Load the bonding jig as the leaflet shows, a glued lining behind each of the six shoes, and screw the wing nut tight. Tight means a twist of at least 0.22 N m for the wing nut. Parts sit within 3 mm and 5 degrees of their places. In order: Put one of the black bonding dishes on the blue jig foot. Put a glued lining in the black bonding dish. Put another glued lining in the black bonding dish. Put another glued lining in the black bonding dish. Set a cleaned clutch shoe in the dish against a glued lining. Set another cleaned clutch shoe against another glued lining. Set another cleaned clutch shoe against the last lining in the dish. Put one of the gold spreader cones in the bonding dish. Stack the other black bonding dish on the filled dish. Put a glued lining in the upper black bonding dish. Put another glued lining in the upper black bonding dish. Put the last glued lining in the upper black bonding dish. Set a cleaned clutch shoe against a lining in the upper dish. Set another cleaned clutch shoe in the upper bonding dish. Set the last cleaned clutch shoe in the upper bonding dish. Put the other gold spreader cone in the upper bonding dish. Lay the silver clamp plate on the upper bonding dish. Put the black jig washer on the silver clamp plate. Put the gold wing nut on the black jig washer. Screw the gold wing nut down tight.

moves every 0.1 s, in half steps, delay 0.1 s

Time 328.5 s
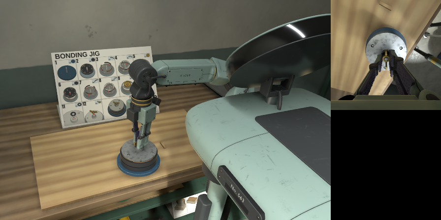C532 R484658450499600500576500435021e566611485

hold
hold
hold
hold
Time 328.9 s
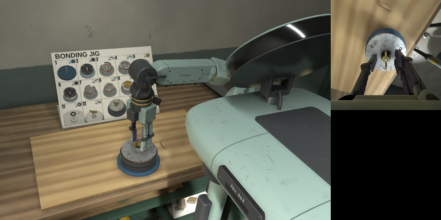C532 R484658450500600500576500435054e566610485

hold
R500500500500498500500
R500500500500484500500
R500502500500466500500e488526519
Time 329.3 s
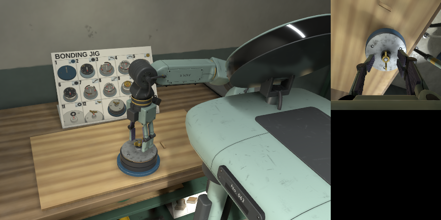C532 R484658450500600500579500439058e566611485

R500502500500432500500
R498500499500404500500
R498500499500388500500e461570534
R498500499500386500500e474548522
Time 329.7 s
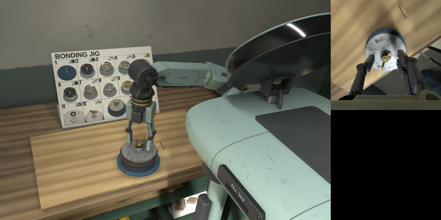C532 R484658450500600500600500495058e560622491

R499502502500386500500e490518509
R502500501500386500500e504492500
R503500499500388500500e503496499
R500500500500386500500e500502500
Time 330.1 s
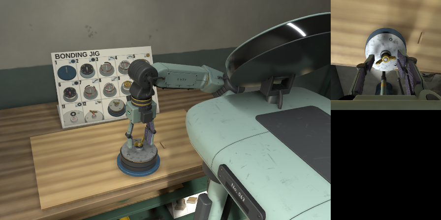C532 R484658450500600500573500569058e559624492

R500500500500384500500e498502499
R500500500500388500500e501498498
R500500500500388500500e499502502
R500500500500386500500e497506503
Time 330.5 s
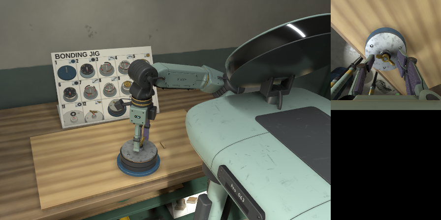C532 R484658450500600500509500600058e559624492

R500500500500386500500e500500500
R500500500500390500500e507488494
R500498500500416500500e503492497
R500498500500446500500
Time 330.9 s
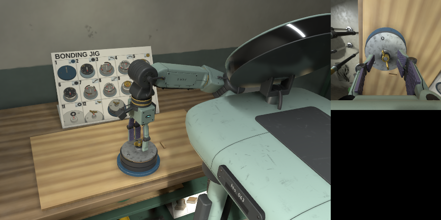C532 R484658450500600500432500573058e559623492

R500500500500474500500
hold
R500500500500500500500
R498500499500500500460
R498500499500500500460
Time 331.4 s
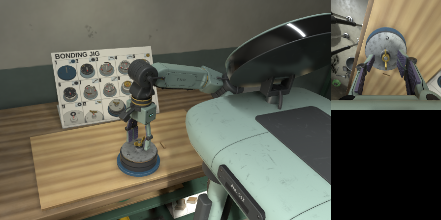C532 R484658450500600500424500565058e558625493

R500500500500500500460
R500500500500500500460
R500500500500500500462
hold
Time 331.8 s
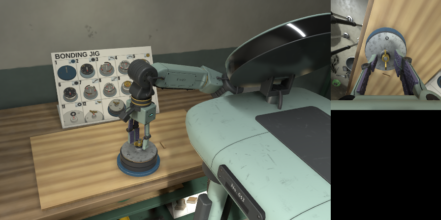C532 R484658450500600500424500565034e558625493

hold
hold
hold
hold
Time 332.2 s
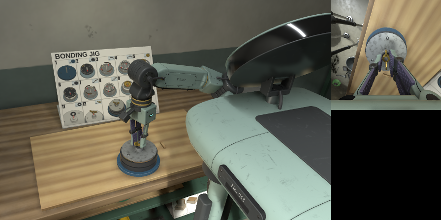C532 R484658449500600500424500565017e558625493

hold
hold
R499500502500504500500
R497500501500520500500
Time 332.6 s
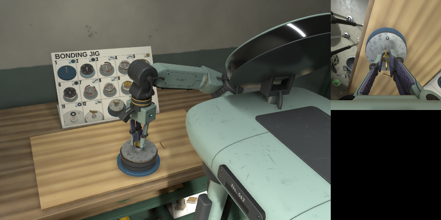C532 R484658449500600500424500565016e558625493

R497500501500542500500
R497500501500572500500
R499500502500598500500
R499500502502612501500e524460477
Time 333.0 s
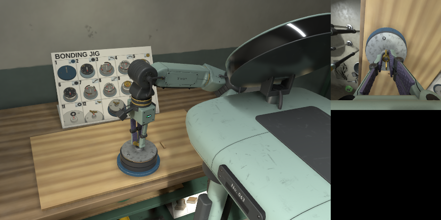C532 R484658449501600500445501583016e561620491

R499500502502614501500e507490494
R499500502500614500500e499504502
R499500502500614500500e503496499
R499500504500616500500e504492495
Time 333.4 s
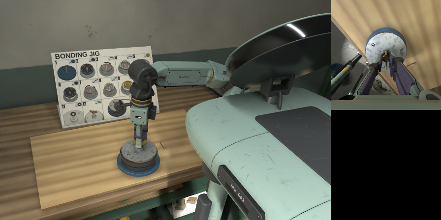C532 R484658449500600500530500595016e564615488

R499500504500614500500e501496498
R501500503500614500500e497506503
R501500503501614498500e497506503
R501500503501614498500e501498498
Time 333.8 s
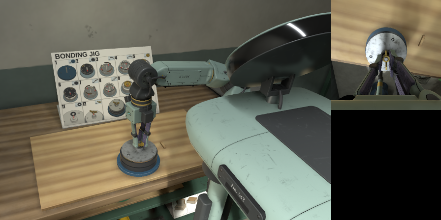C532 R484658449500600500590500544016e563615488

R501500503500614500500e504492495
R501498503501614498500e503494497
R501498503501608498500e509480488
R502498501501582498500
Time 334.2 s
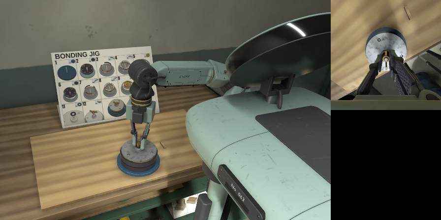C532 R484658450500600499594500465016e565614487

R502498501501556498500
R502498501500528500500
hold
hold
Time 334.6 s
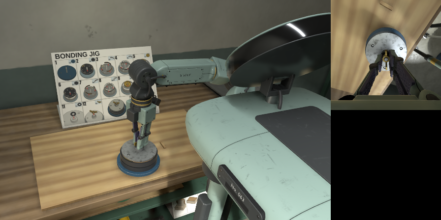C532 R484659450500600499576500435016e567609484

R502498501501500498540
R502498501501500498540
R502498501500500500540
R500500500500500500538
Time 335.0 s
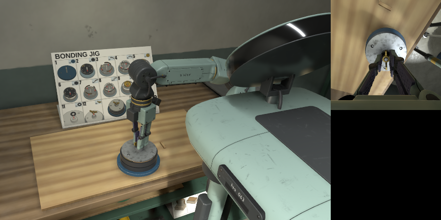C532 R484658450500600500576499435020e567609484

hold
hold
hold
hold
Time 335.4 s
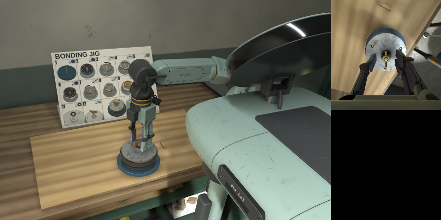C532 R484658450500600500576499435058e567609484

R500500500500496500500
R500500500500484500500e494516510
R500500500500466500500
R500502500500432500500
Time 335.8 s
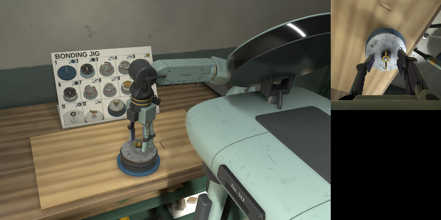C532 R484658450500600500579500439058e566610485

R500500500500404500500e471560536
R500500500500388500500
R499502502500388500500e471550525
R500502500500386500500e484528513
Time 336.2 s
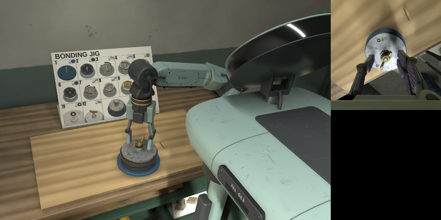C532 R484658450500600500600500506058e559623492

R500500500500388500500e494510504
R500500500500386500500e500500500
R500500500500384500500e506490496
R501500498500384500500e506492496
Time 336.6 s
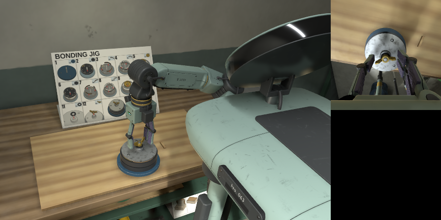C532 R484658450500600500565500576058e559624492

R501500498500386500500e500500500
R500500500500386500500e497506503
R499500502500386500500e499502502
R500500500500384500500e502500501
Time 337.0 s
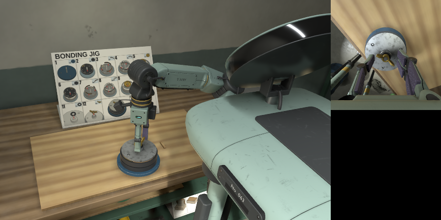C532 R484659450500600500489500599058e558624493

R500500500500390500500e497506503
R500500500500416500500e499504502
R500500500500446500500e505492498
R500498500500474500500
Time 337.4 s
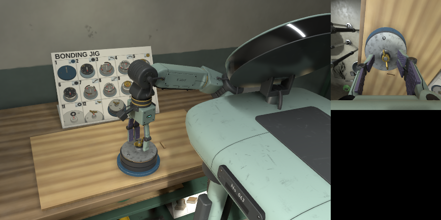C532 R484659450500600500428500570058e559624493

hold
hold
R500500500500502500460
R501500498500500500460
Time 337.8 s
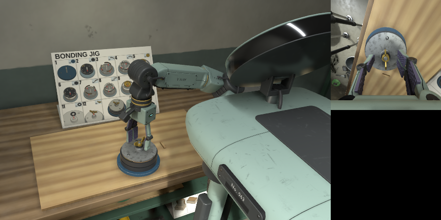C532 R484658450500600500424500564058e559624493

R500500500500500500460
R500500500500500500460
R500500500500500500461
hold
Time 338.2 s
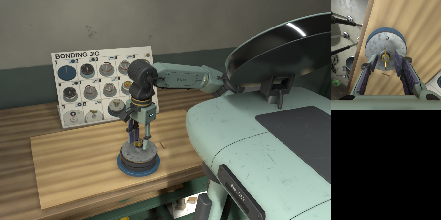C532 R484658450500600500424500564040e559624493

hold
hold
hold
hold
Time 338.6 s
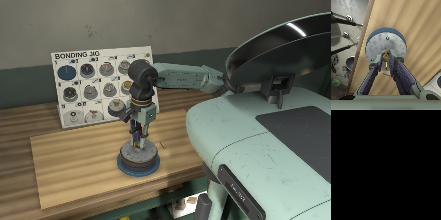C532 R484658449500600500423500564017e559624493

hold
hold
R497500501500504500500
R499500502500520500500
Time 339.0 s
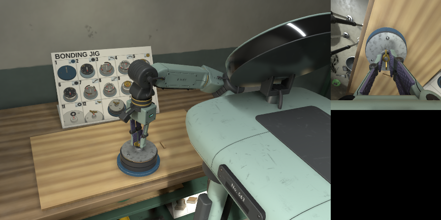C532 R484658449500600500424500564016e559624493

R499500502500542500500
R499500502500574500500
R499500502500598500500e526456476
R499500502500612500500e518470481
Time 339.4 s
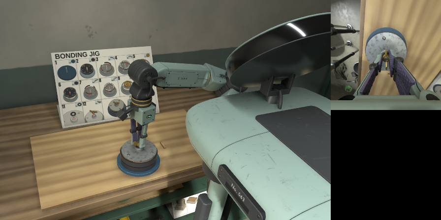C532 R484658449500600500445500583016e561619490

R499500502500612500500e508486490
R499500502500614500500e503496499
R499500502500616500500e500498500
R501500503501616498500e497504503
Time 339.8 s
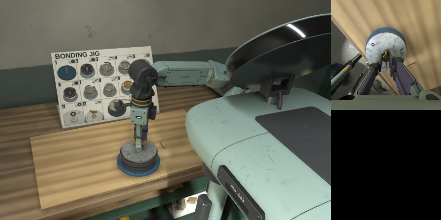C532 R484658449500600500520500598016e564615488

R501500503501614498500e500502500
R501500503501614498500e501496498
R501500503500614500500e501496498
R501498503501614498500e501498498
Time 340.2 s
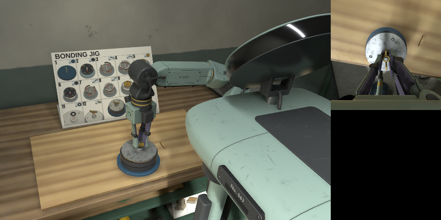C532 R484659449500600499590500543016e564615488

R501498503501612498500e497504501
R501498503501612498500e504492495
R503498503501608498500e515468482
R504498501501586498500e513472484
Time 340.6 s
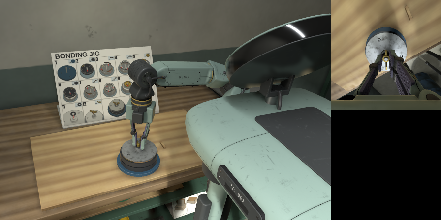C532 R484659450500600499594500466016e565613487

R502498501501558498500e501494496
R502498501501528498500
hold
hold
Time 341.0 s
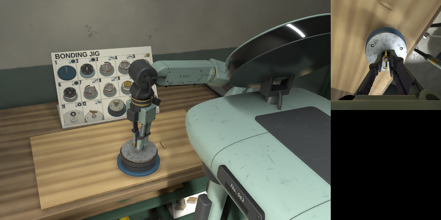C532 R484659450500600499577500436016e565612486

R502498501501500498540
R502498501501500498540
R502498501500500500540
R500500500500500500536
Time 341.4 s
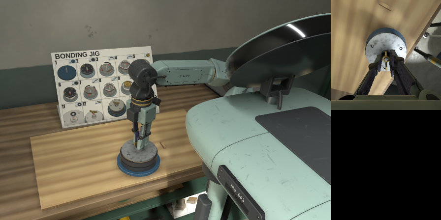C532 R484658450500600500576499436025e565612486

hold
hold
hold
hold
